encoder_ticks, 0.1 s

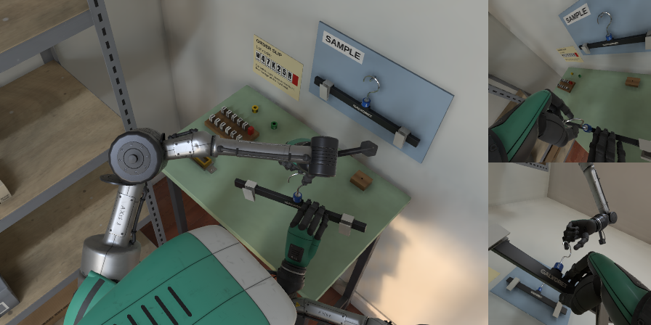R joints 80 34 -107 120 -68 -98 98, 504 -18 168, 100 3 3, -3 7 100, 18, tips 14 21 124, 22 54 126, 3 55 126, -14 55 123, -27 50 109. L joints 148 11 -109 86 101 -99 106, 507 15 275, -1 0 -100, -74 -67 1, 6, tips 16 -31 124, 16 -61 126, 6 -43 74, -10 -41 66, -21 -39 60. Torso joints 194. Base. Camera -115 -176 1144, 54 29 -79, 48 -88 0
2963,2433,825,3414,1277,936,3164,18,14,21,124,22,54,126,3,55,126,-14,55,123,-27,50,109,3728,2172,809,3031,3200,922,3257,6,16,-31,124,16,-61,126,6,-43,74,-10,-41,66,-21,-39,60,194,0,0,2048

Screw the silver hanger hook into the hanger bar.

2963,2433,826,3414,1277,936,3164,4,16,50,116,20,38,119,4,49,123,-13,50,121,-27,50,109,3729,2173,809,3031,3201,922,3257,0,15,-35,124,16,-55,126,6,-43,74,-10,-41,66,-21,-39,59,194,0,0,2048
